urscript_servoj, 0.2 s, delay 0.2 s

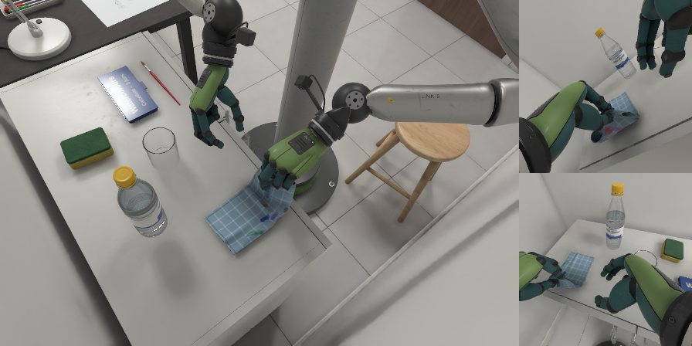R joints 57 16 -83 104 26 -67 109, 482 138 107, -6 57 -82, 99 -10 -14, 40, tips 15 19 124, 24 74 126, 6 75 126, -9 40 66, -21 39 60. L joints 14 65 -47 124 -4 -45 72, 490 265 81, 39 -3 -92, -91 12 -39, 0, tips 15 -37 125, 24 -48 125, 8 -49 127, -10 -43 56, -22 -42 51. Camera 749 451 684, -38 -31 -87, -71 70 6
servoj([0.9921, 0.2772, -1.4401, 1.8067, 0.4481, -1.1729, 1.9036]) # right
rq_move(148) # right
set_thumb([0.015, 0.019, 0.124]) # right
set_index([0.024, 0.074, 0.126]) # right
set_middle([0.006, 0.075, 0.126]) # right
set_ring([-0.009, 0.040, 0.066]) # right
set_little([-0.021, 0.039, 0.060]) # right
servoj([0.2489, 1.1399, -0.8179, 2.1578, -0.0774, -0.7924, 1.2525]) # left
rq_move(255) # left
set_thumb([0.015, -0.037, 0.125]) # left
set_index([0.024, -0.048, 0.125]) # left
set_middle([0.008, -0.049, 0.127]) # left
set_ring([-0.010, -0.043, 0.056]) # left
set_little([-0.022, -0.042, 0.051]) # left

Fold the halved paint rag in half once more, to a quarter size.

servoj([0.9920, 0.2778, -1.4399, 1.8077, 0.4483, -1.1727, 1.9037]) # right
rq_move(147) # right
set_index([0.024, 0.073, 0.126]) # right
set_middle([0.005, 0.075, 0.125]) # right
set_ring([-0.010, 0.040, 0.065]) # right
set_little([-0.021, 0.039, 0.059]) # right
servoj([0.5570, 1.0687, -0.9072, 2.0545, 0.4634, -0.9780, 0.9125]) # left
set_thumb([0.017, -0.054, 0.119]) # left
set_index([0.021, -0.041, 0.122]) # left
set_middle([0.006, -0.040, 0.122]) # left
set_ring([-0.010, -0.044, 0.055]) # left
set_little([-0.021, -0.041, 0.051]) # left
